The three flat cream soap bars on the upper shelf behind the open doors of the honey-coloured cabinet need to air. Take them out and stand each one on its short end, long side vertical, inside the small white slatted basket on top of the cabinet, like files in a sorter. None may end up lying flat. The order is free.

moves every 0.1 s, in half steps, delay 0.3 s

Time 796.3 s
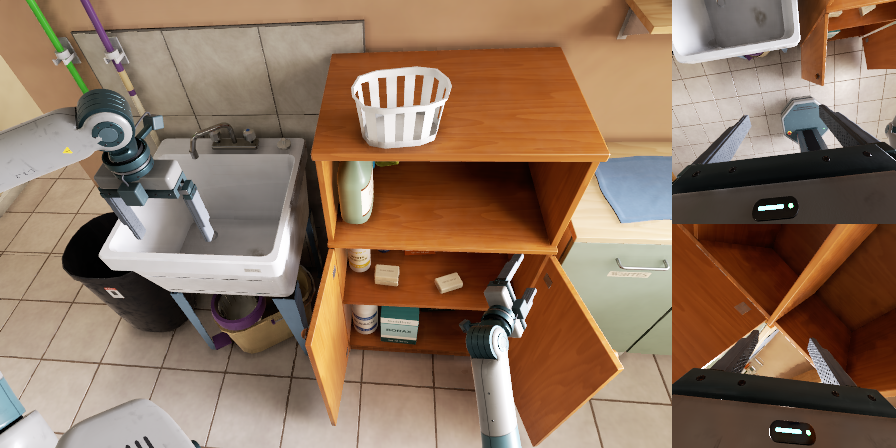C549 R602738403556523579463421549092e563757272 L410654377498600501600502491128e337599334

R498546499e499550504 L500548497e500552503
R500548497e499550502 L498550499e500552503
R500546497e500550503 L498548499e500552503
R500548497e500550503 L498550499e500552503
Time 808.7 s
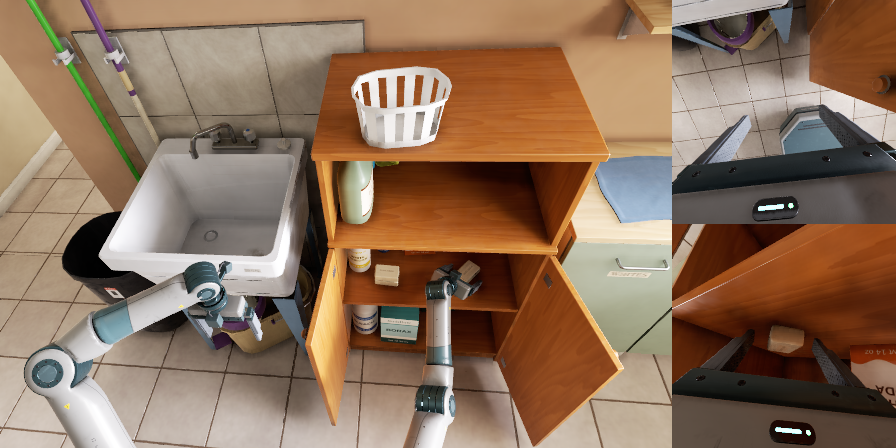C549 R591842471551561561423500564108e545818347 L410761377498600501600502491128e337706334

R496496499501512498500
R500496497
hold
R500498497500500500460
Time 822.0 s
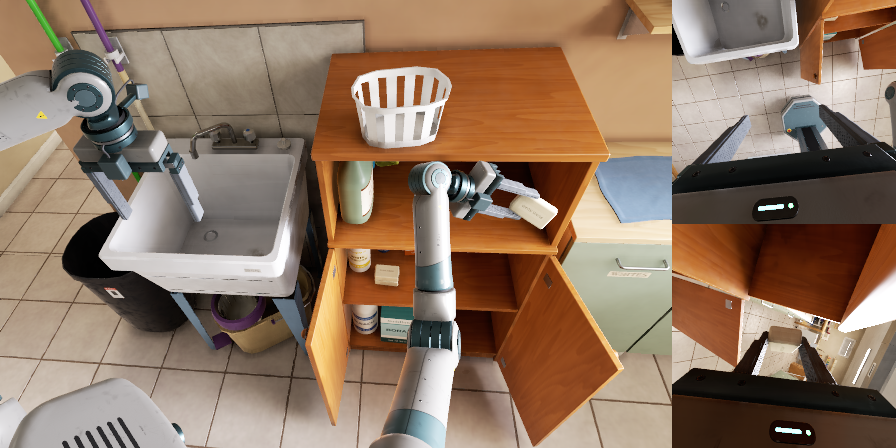C549 R596688418588546511545412515055e534710344 L410637377498600501600502491128e338584334

R500444497e497446503 L500446497e502452504
R498446499e499448502 L500450497e502454504
R498450499e499450502 L500452497e502454504
R500448497e499448502 L500450497e502454504
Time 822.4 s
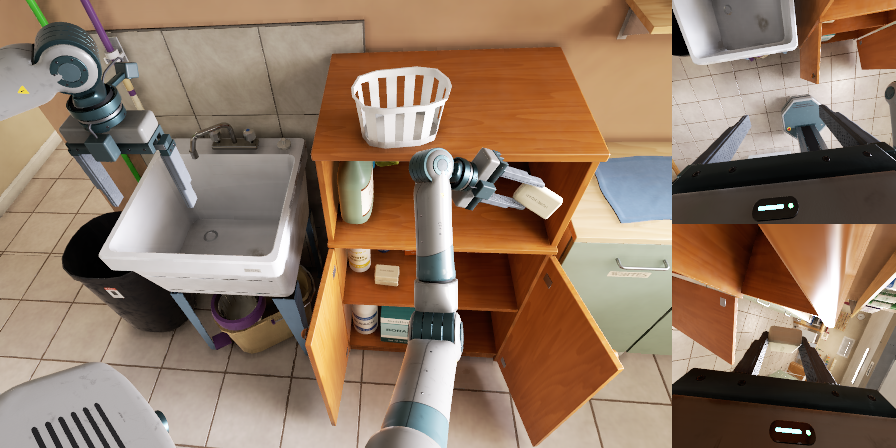C549 R596679418588546510545412515055e534701344 L410628377498600501600502491128e338575334

R500446497e499448502 L500448497e502452504
R500446497e499446502 L498446496e502452504
R500446497e499446502 L498448496e502452504
R500446497e499446502 L500446497e502452504
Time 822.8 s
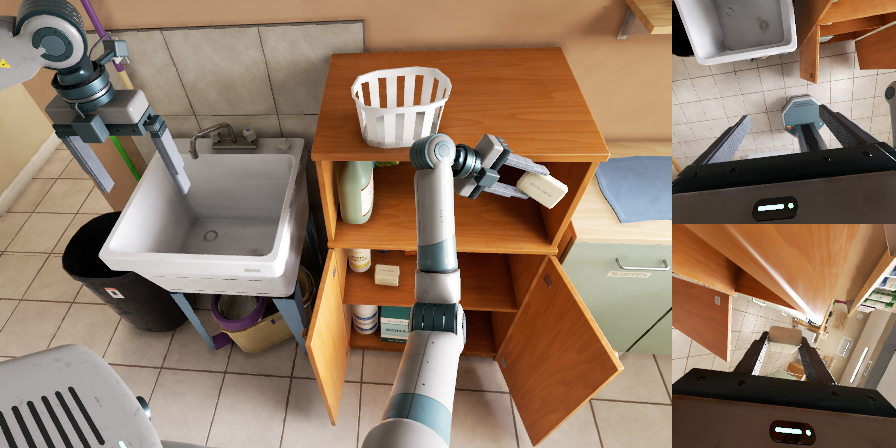C549 R596671418588546511545412515055e534692344 L410619377498600501600502491128e338567334

R500446497e497448503 L500448497e503452505
R500448497e497448503 L500448497e503454505
R500448497e497450503 L500450497e502454507
R498448496e499448502 L500450497e502454507
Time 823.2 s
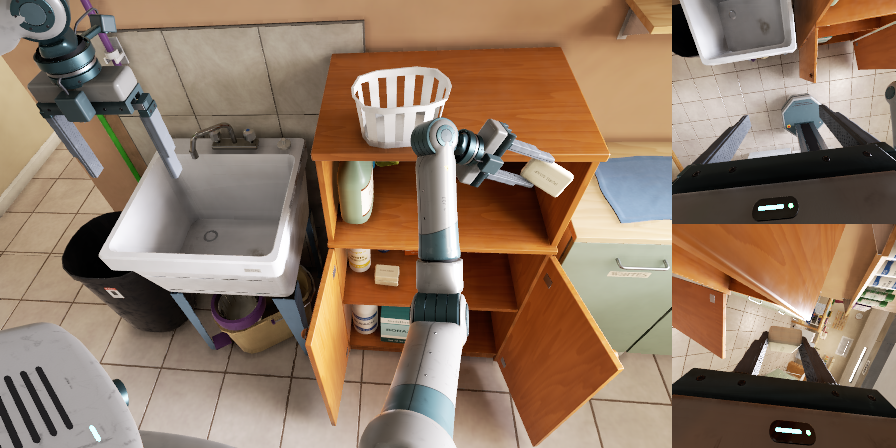C549 R596662418588546511545412515055e534683344 L410610377498600501600502491128e337558333

R498450496e497450500 L500454497e501454506
R500458497e497454497 L501460496e499456507
R500468497e497464497 L500470497e501466506
L500482497
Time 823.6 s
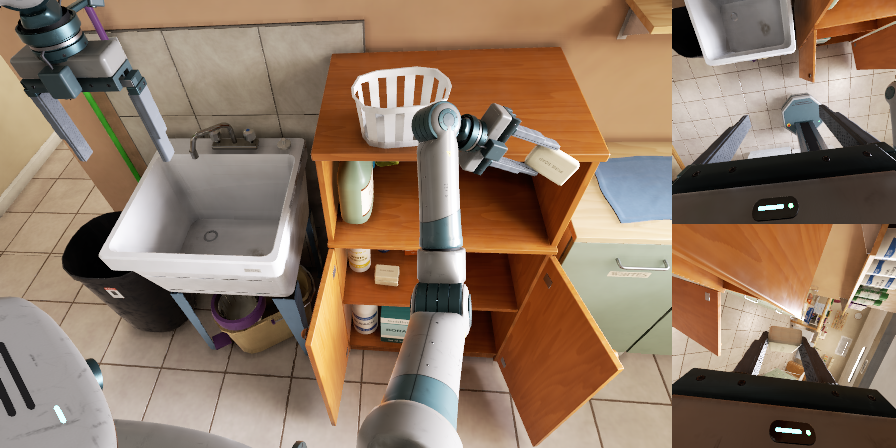C549 R596653418588546511545412515055e534674344 L410602377498600501600502491128e338549334

hold
hold
hold
hold
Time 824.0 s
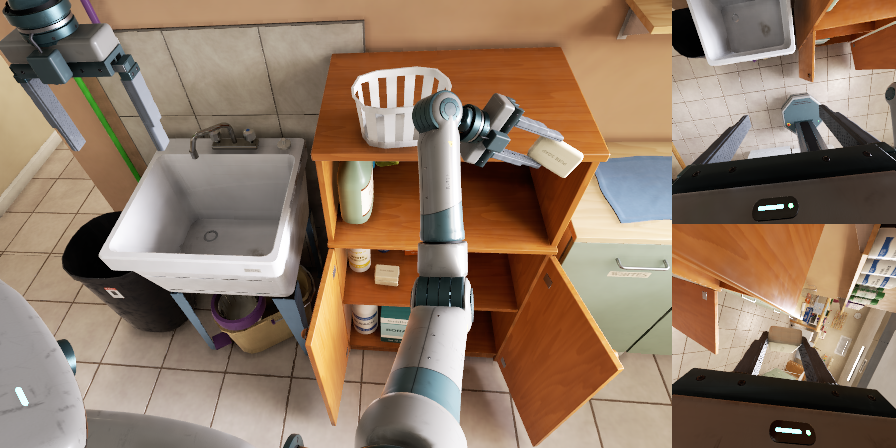C549 R596649418588546511545412514055e534668343 L410597377498600501600502491128e337542334

R501496496
R506504489504504501500
R515512484507510503500
R518504487511512506500
R518486497512512507500
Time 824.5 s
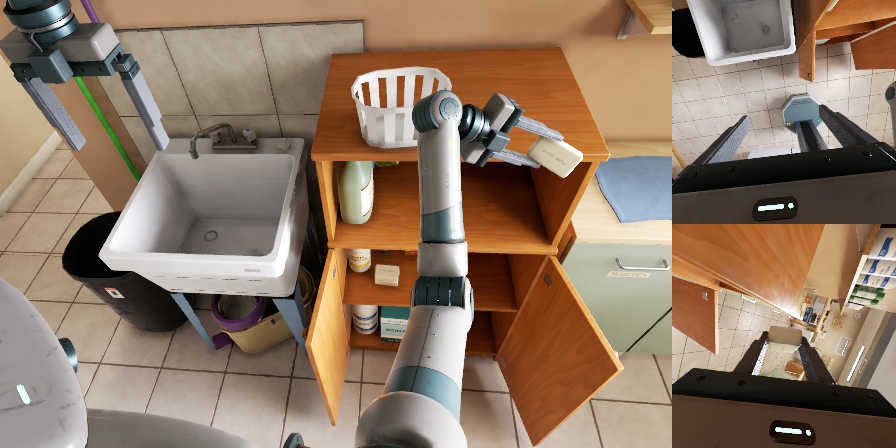C549 R596649418588546511545412515055e534668343 L410597377498600501600502491128e337542334

R513456513518510509500
R505430529525510510500
R488408544531510512500
R471396556536508513500
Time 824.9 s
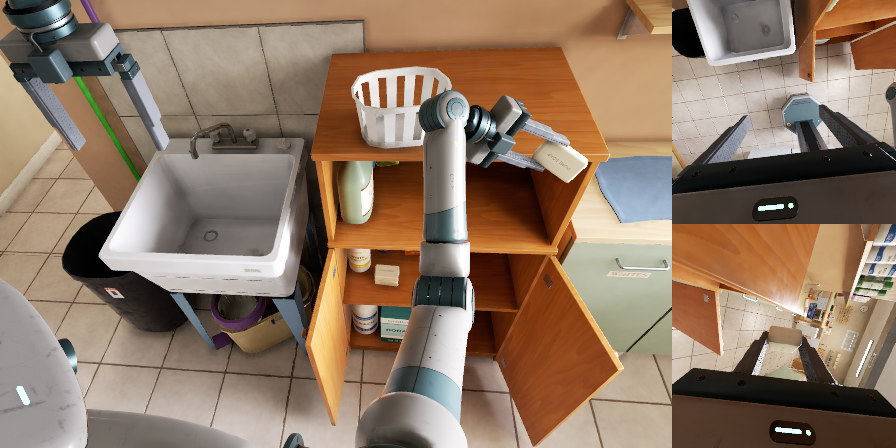C549 R599650417587549508548413507055e534667343 L410597377498600501600502491128e337542334

R451392564537508514500
R439396566540508517500
R430404562539508518500
R425414555539508521500
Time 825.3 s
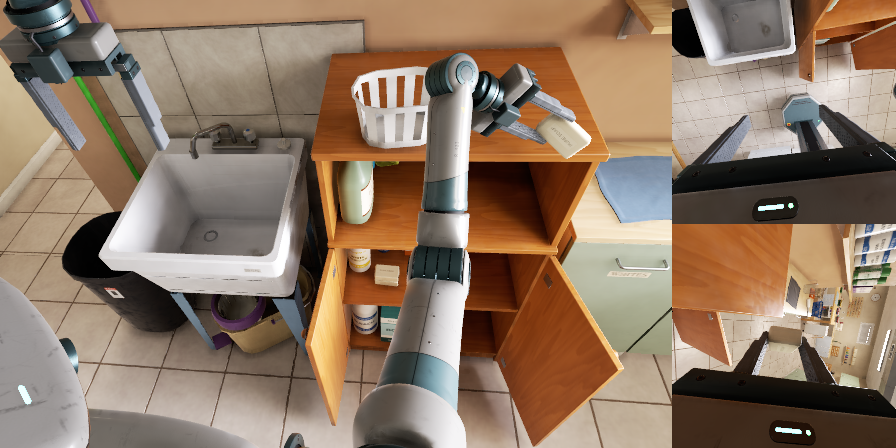C549 R598636424584553511554417489055e531654352 L410597377498600501600502491128e337542334

R421426554538510523500
R419434553538510523500
R419440553537512524500
R417442552536512526500
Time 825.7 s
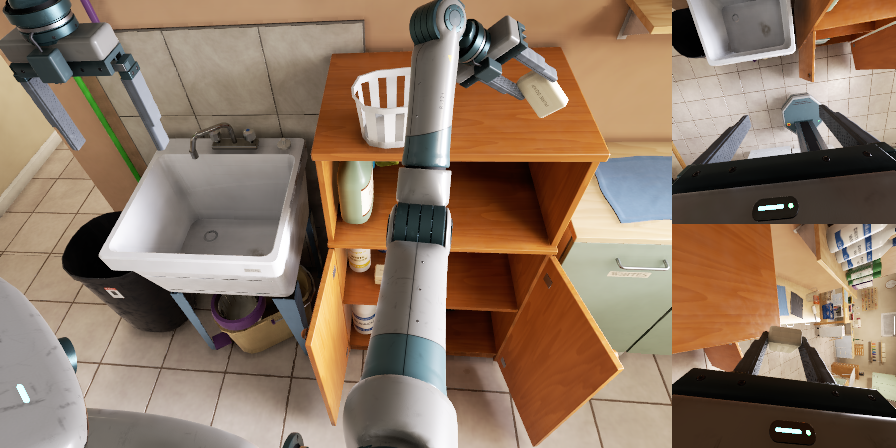C549 R586620436578559520562429468055e523636360 L410597377498600501600502491128e337542334

R416448550532514528500
R413454548530514529500
R412464542530516529500
R409472540529516531500
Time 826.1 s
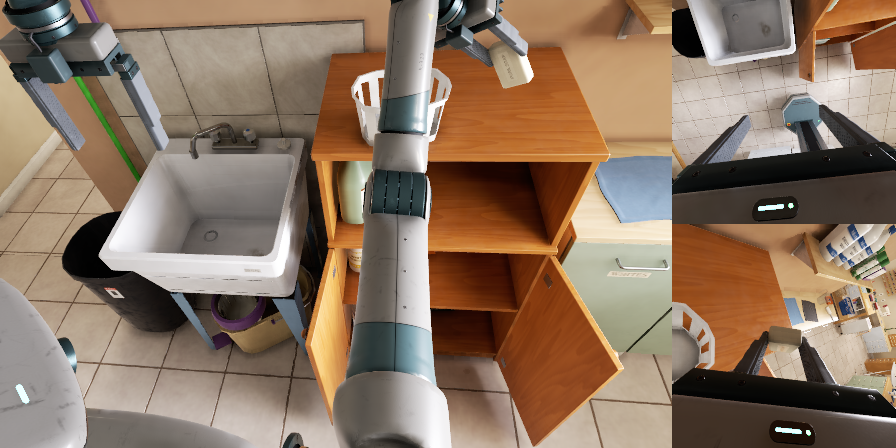C549 R572609446571565528568448449055e514621363 L410597377498600501600502491128e337542334

R405484539526518531500
R402496536525518533500
R407512533522516530500
R422528527517516527500
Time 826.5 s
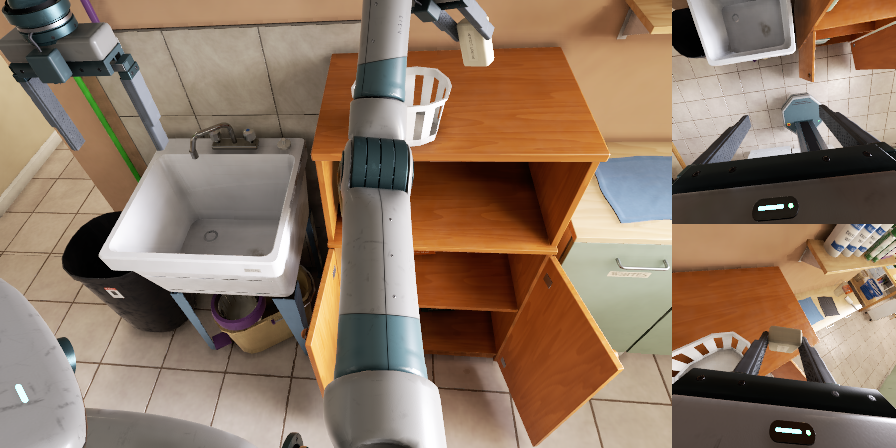C549 R555603455560572534569474433055e504602364 L410597377498600501600502491128e337542334

R442542521512512520500
R463548511507508513500
R480538502
hold
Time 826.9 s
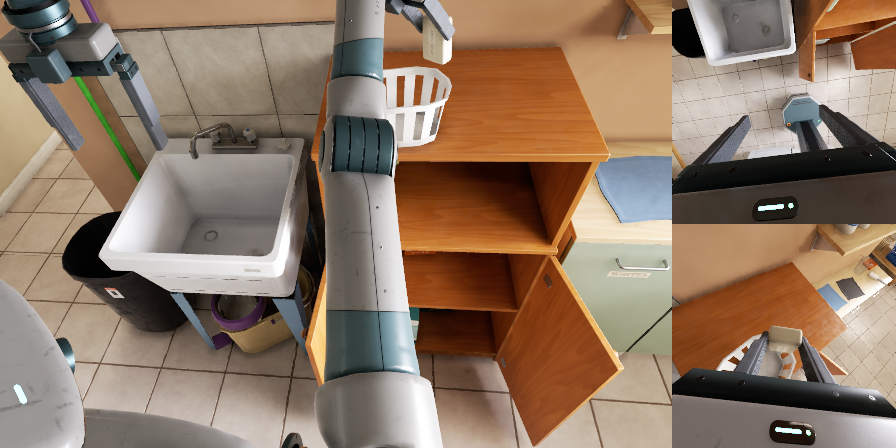C549 R540605461552577537565493425055e500597363 L410597377498600501600502491128e337542334

R499502494502500501500
hold
hold
R508522491500502500500
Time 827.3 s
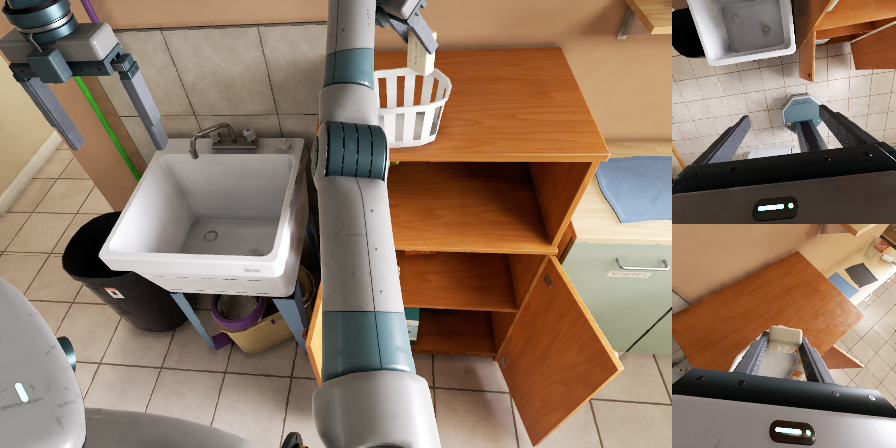C549 R535612464548579538563499422055e498600363 L410597377498600501600502491128e337542334

R510548490500504500500
R512572492499504502500
R509580495
R505584494
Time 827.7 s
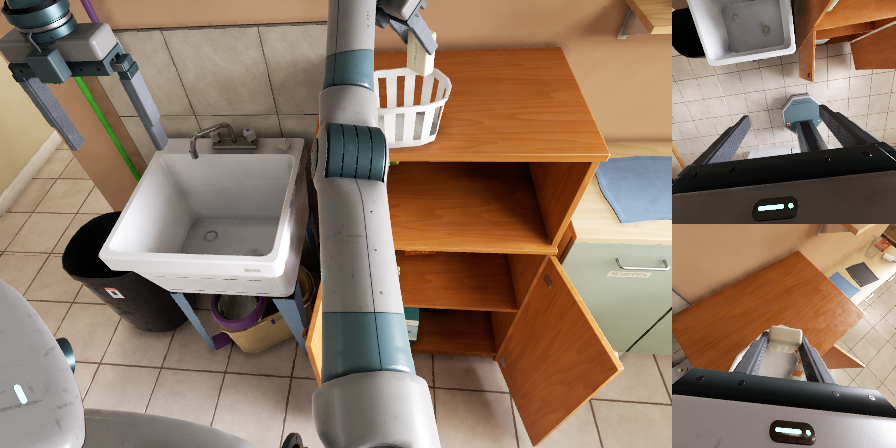C549 R535612463548579538563500422055e498601363 L410597377498600501600502491128e337542334

R502586491
R499582494
R498574496
R500560497
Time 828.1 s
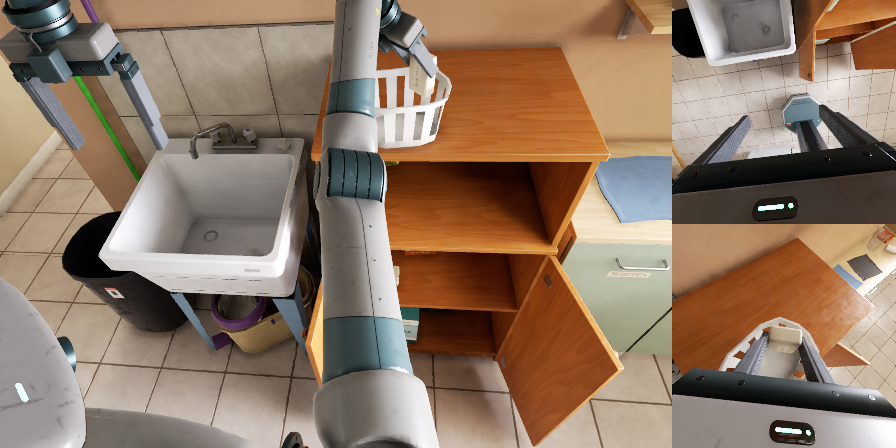C549 R536626463548580537561500421055e497614364 L410597377498600501600502491128e337542334

R501548496
R504534495
R504526495
R503518497
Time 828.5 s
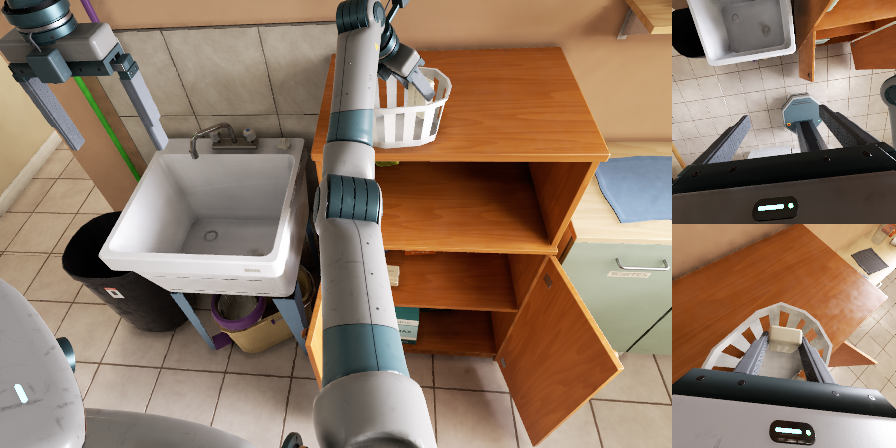C549 R536640463548580537561500421055e495626363 L410597377498600501600502491128e337542334

R501514496
R499508494
hold
hold
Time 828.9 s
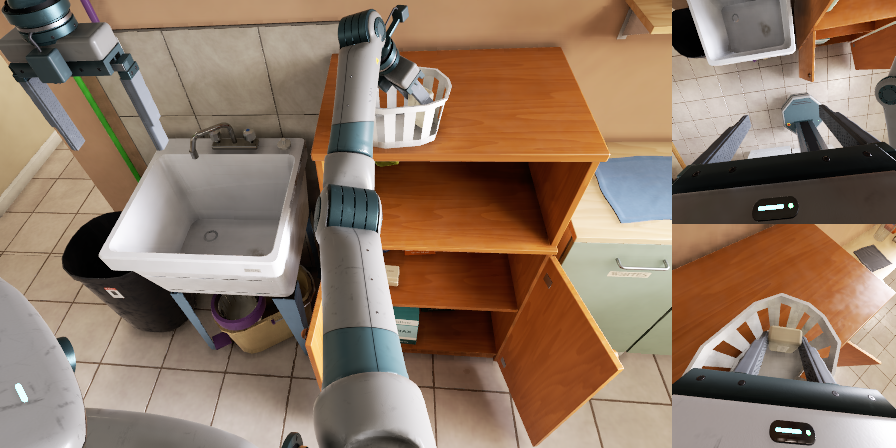C549 R536646463548580537561500421055e495630362 L410597377498600501600502491128e337542334

hold
hold
R503498497500500500500
hold
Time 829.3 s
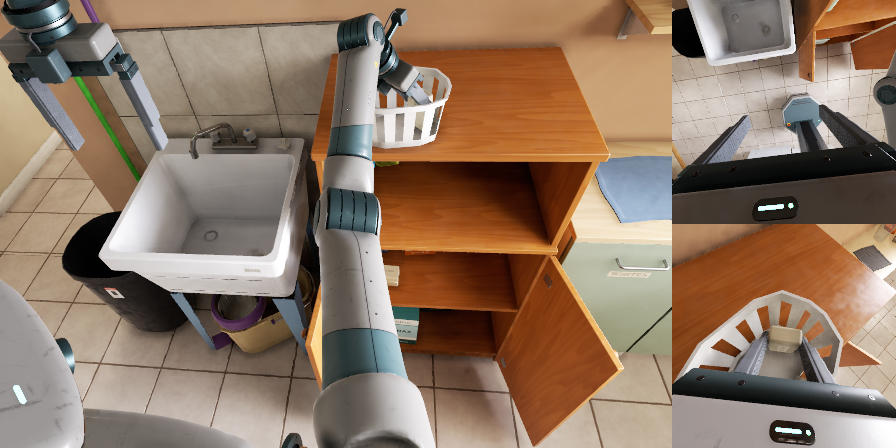C549 R536647463548579537561499421055e495631362 L410597377498600501600502491128e337542334

hold
hold
R501498496
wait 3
R501498496500500500514
R503498497500500500513
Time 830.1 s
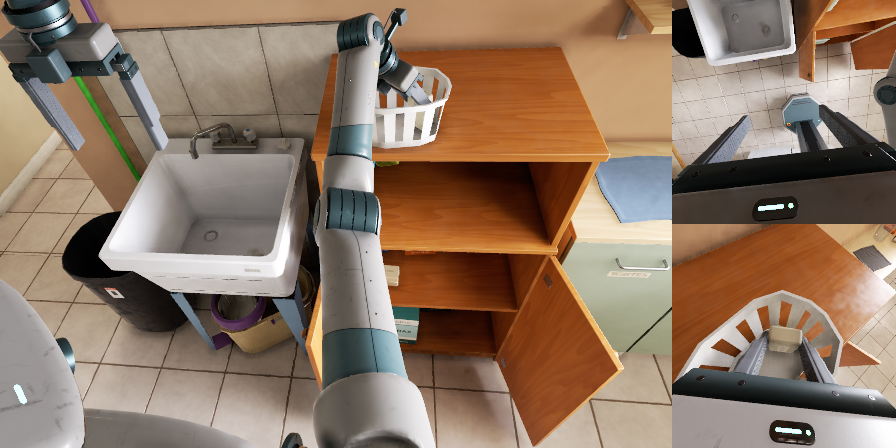C549 R536647463548579537561499421055e495631362 L410597377498600501600502491128e337542334

hold
hold
R501494496
R501480496500500503500
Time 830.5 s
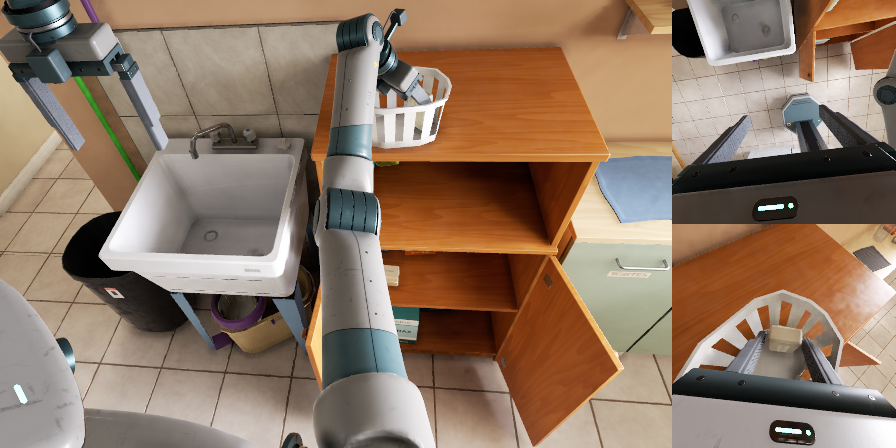C549 R536647463549579537561499421068e495631362 L410597377498600501600502491128e337542334

R503462497
R503440497
R502424494
R501402493
R503392490502500501500
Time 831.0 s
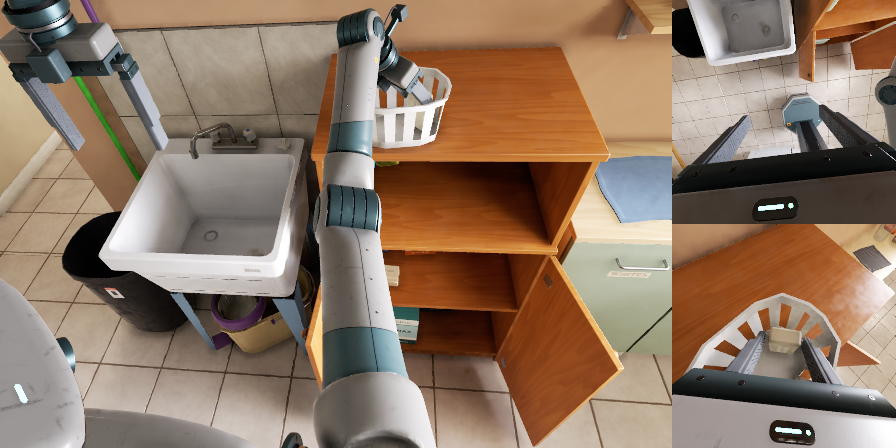C549 R536644463548580537561499421068e495629362 L410597377498600501600502491128e337542334

R511398486506504499500
R525418479508510499540
R539444470514516498540
R551468462518520497540
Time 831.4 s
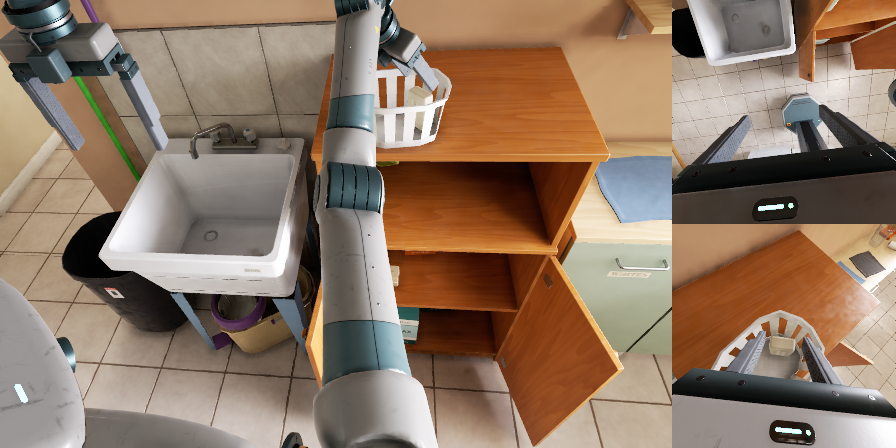C549 R536629463548580537561500421068e496617364 L410597377498600501600502491128e337542334

R561490449524524496520 L503498497
R569504443528528497500
R574518436531530497500
R577528436534530496500
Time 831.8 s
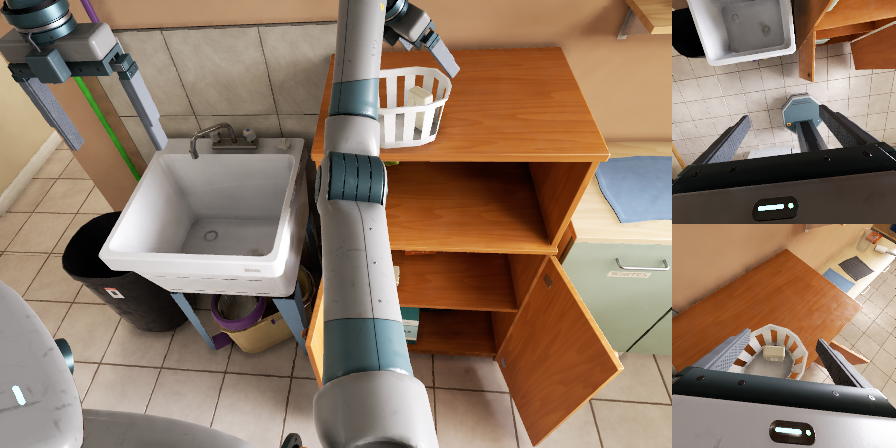C549 R541617459551577539555505417126e497616364 L410597377498600501600502491128e337542334

R579538437535530498500
R577546436537528499500
R573554438537526499500
R567560439537524499500
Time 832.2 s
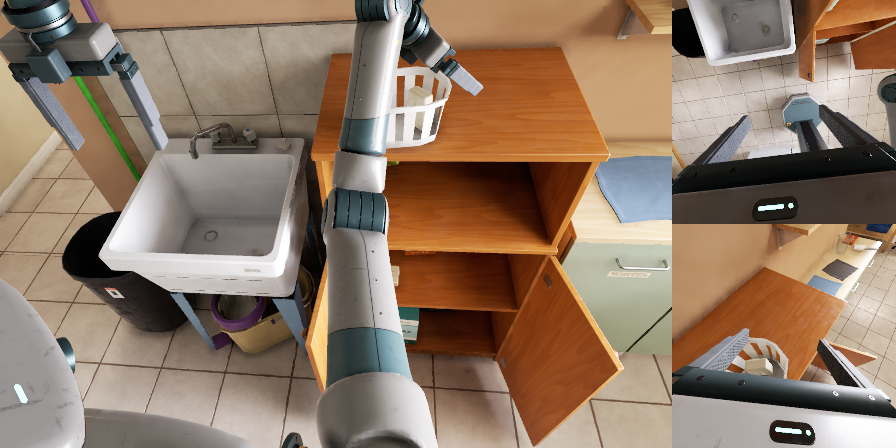C549 R554620449559568543541521411128e498634362 L410597377498600501600502491128e337542334

R563564440538524500500
R560568441540522501500
R555574444540518504500
R550580448542516505500
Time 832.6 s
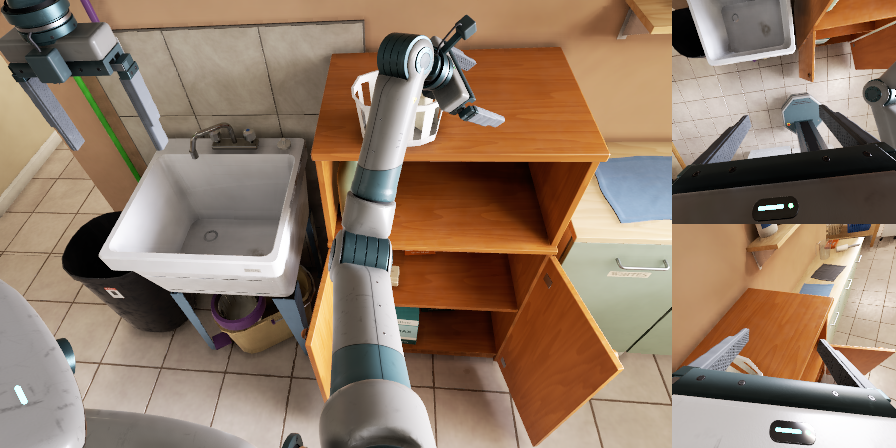C549 R566629439566558548527541413128e499654355 L410597377498600501600502491128e337542334

R546582449543512507500
R543584450545510508500
R538590453544506509500
R531598458542502511500
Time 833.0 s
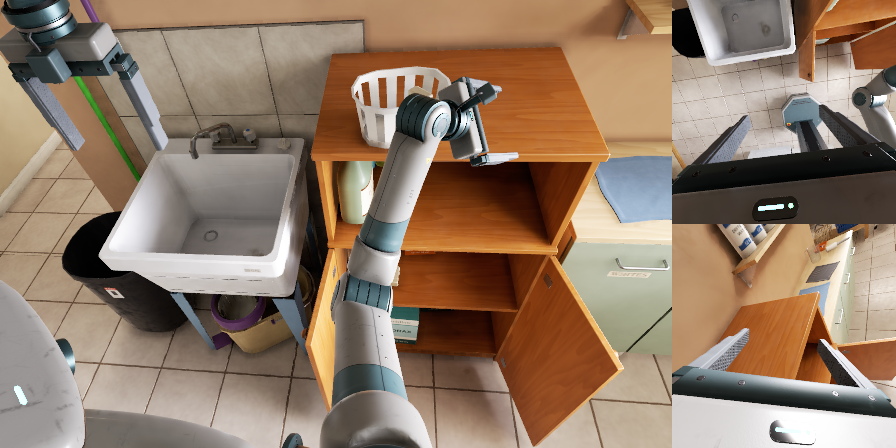C549 R576642429571547553516562423128e498673345 L410597377498600501600502491128e337542334

R522604466542500515500
R513608472540496517500e490576404
R500610477541492520500e492572401
R491614480538490520500e495566398
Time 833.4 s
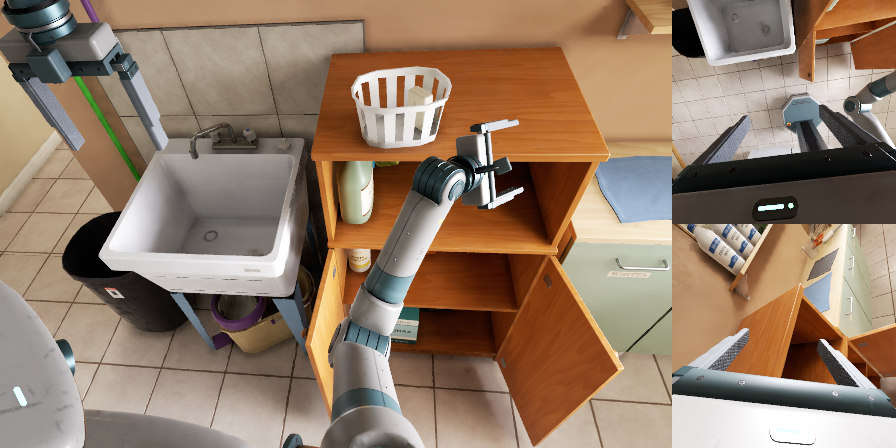C549 R583658422571536561509581442128e496690330 L410597377498600501600502491128e337542334

R483616483537486522500e498560401
R474618487534482525500e506554400
R469618491530480527500e519548403
R464612494526478526500
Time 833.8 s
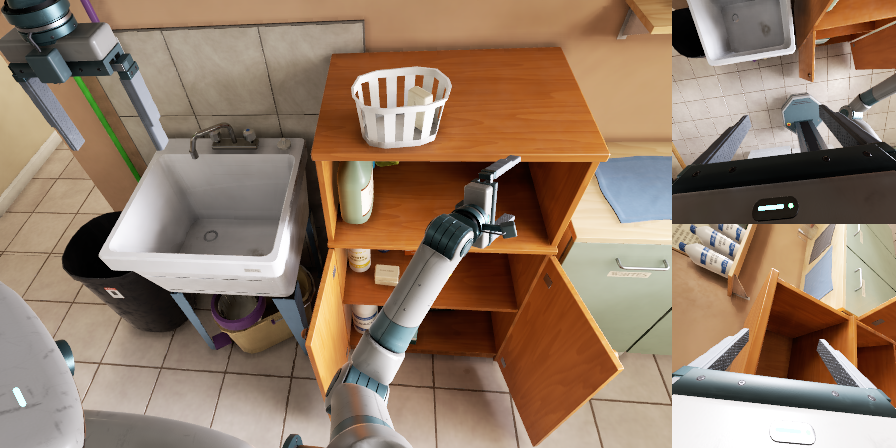C549 R583677418565527571501593464128e494703313 L410597377498600501600502491128e337542334

R463594498519480521500
R467572499515482517500
R477542500
R488518498503494505500
